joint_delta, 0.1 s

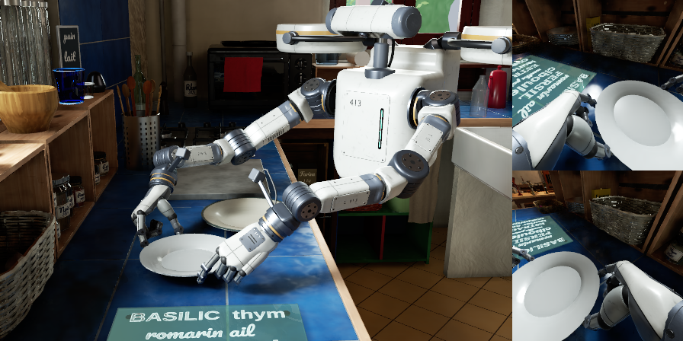R joints 51 30 -31 57 -115 54 -159, 632 -191 27, 6 58 -82, 99 -14 -3, 46, tips 15 1 124, 22 91 126, 6 34 76, -9 33 67, -20 34 60. L joints 66 11 -58 41 73 -44 26, 649 8 26, -5 -57 -82, -100 3 4, 46, tips 15 -1 124, 21 -90 125, 6 -35 76, -9 -33 67, -20 -34 60. Torso joints 601. Camera 1346 714 518, -72 -63 -27, -66 75 1

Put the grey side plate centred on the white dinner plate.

R507502497513499511513498t503501500i501499500m500501499r500500500l501500500 L506505498520492490520499t504500500i501500500m500500499r500501499l501500500
